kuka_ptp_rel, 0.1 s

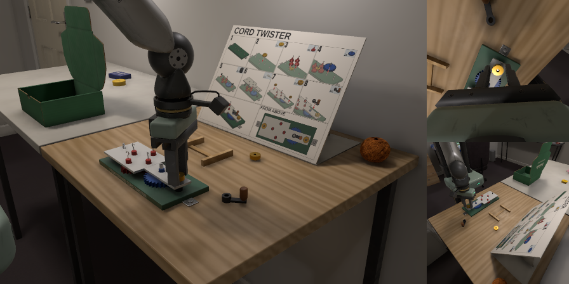R joints 42 20 20 123 -11 39 -138, 416 -173 48, 0 0 -100, -83 -55 0, 34. Torso joints 482. Camera 49 -727 383, 59 72 -38, 77 -64 -2

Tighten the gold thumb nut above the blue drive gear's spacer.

; hold
